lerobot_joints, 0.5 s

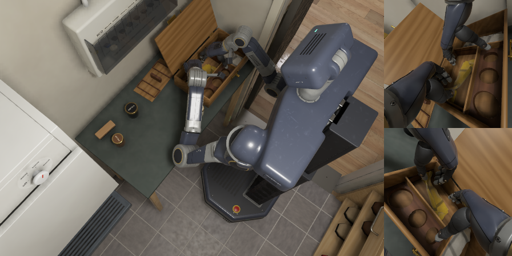R joints 27 17 -30 116 17 -100 -8, 436 -168 932, -10 -3 -99, 94 34 -10, 96, tips 15 -12 123, 21 106 124, 4 106 125, -13 107 122, -28 103 103. L joints 16 39 -61 100 31 -74 9, 461 -61 940, 6 -7 -100, -67 74 -9, 18, tips 15 -30 124, 21 -63 125, 4 -64 125, -13 -64 121, -28 -66 109. Torso joints 611. Base. Camera 65 541 2120, 20 -30 -93, -79 -61 3
{"right_j1.pos": 26.8, "right_j2.pos": 17.4, "right_j3.pos": -29.7, "right_j4.pos": 115.7, "right_j5.pos": 16.9, "right_j6.pos": -99.5, "right_j7.pos": -8.3, "right_grip.pos": 100, "right_thumb_x.pos": 14.6, "right_thumb_y.pos": -12.0, "right_thumb_z.pos": 123.0, "right_index_x.pos": 21.2, "right_index_y.pos": 105.8, "right_index_z.pos": 124.0, "right_middle_x.pos": 3.8, "right_middle_y.pos": 105.8, "right_middle_z.pos": 125.0, "right_ring_x.pos": -12.7, "right_ring_y.pos": 106.5, "right_ring_z.pos": 121.6, "right_little_x.pos": -27.9, "right_little_y.pos": 103.3, "right_little_z.pos": 102.9, "left_j1.pos": 15.8, "left_j2.pos": 38.9, "left_j3.pos": -61.2, "left_j4.pos": 99.7, "left_j5.pos": 30.9, "left_j6.pos": -73.5, "left_j7.pos": 9.0, "left_grip.pos": 19, "left_thumb_x.pos": 14.9, "left_thumb_y.pos": -29.9, "left_thumb_z.pos": 124.2, "left_index_x.pos": 20.8, "left_index_y.pos": -63.0, "left_index_z.pos": 125.0, "left_middle_x.pos": 3.9, "left_middle_y.pos": -63.6, "left_middle_z.pos": 125.0, "left_ring_x.pos": -12.6, "left_ring_y.pos": -63.7, "left_ring_z.pos": 121.5, "left_little_x.pos": -27.5, "left_little_y.pos": -66.0, "left_little_z.pos": 109.5, "t1.pos": 610.6, "forward.pos": 0.0, "left.pos": 0.0, "turn_left.pos": 0.0}

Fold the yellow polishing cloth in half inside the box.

{"right_j1.pos": 23.9, "right_j2.pos": 11.3, "right_j3.pos": -31.9, "right_j4.pos": 114.7, "right_j5.pos": 6.7, "right_j6.pos": -95.9, "right_j7.pos": 1.2, "right_grip.pos": 100, "right_thumb_x.pos": 14.6, "right_thumb_y.pos": -12.5, "right_thumb_z.pos": 122.9, "right_index_x.pos": 21.1, "right_index_y.pos": 106.0, "right_index_z.pos": 123.9, "right_middle_x.pos": 3.9, "right_middle_y.pos": 106.3, "right_middle_z.pos": 124.9, "right_ring_x.pos": -12.6, "right_ring_y.pos": 106.9, "right_ring_z.pos": 121.5, "right_little_x.pos": -28.0, "right_little_y.pos": 104.9, "right_little_z.pos": 102.3, "left_j1.pos": 16.4, "left_j2.pos": 38.8, "left_j3.pos": -61.7, "left_j4.pos": 100.0, "left_j5.pos": 30.9, "left_j6.pos": -72.8, "left_j7.pos": 8.6, "left_grip.pos": 19, "left_thumb_x.pos": 14.5, "left_thumb_y.pos": -29.3, "left_thumb_z.pos": 124.1, "left_index_x.pos": 21.2, "left_index_y.pos": -63.1, "left_index_z.pos": 125.1, "left_middle_x.pos": 3.9, "left_middle_y.pos": -63.5, "left_middle_z.pos": 125.0, "left_ring_x.pos": -12.6, "left_ring_y.pos": -63.8, "left_ring_z.pos": 121.5, "left_little_x.pos": -27.6, "left_little_y.pos": -66.0, "left_little_z.pos": 109.5, "t1.pos": 610.3, "forward.pos": -0.1, "left.pos": 0.2, "turn_left.pos": 0.0}
